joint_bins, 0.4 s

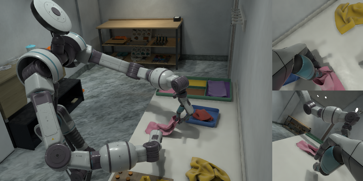R joints 47 43 -42 83 121 -61 -84, 660 -143 65, 5 54 -84, 7 83 55, 10, tips 21 42 153, 30 73 155, 6 73 154. L joints 75 19 -60 72 52 -90 37, 780 36 117, -46 5 -88, -88 9 47, 0, tips 23 -50 154, 31 -66 156, 6 -61 155. Torso joints 531. Base. Camera 842 -1306 1024, -21 87 -45, 98 20 -7

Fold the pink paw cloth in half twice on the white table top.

128 128 128 128 128 128 128 21 128 128 128 128 128 128 128 128 128 131 118 127 102 127 135 116 0 128 128 128 128 128 128 128 128 128 128 128 128 128
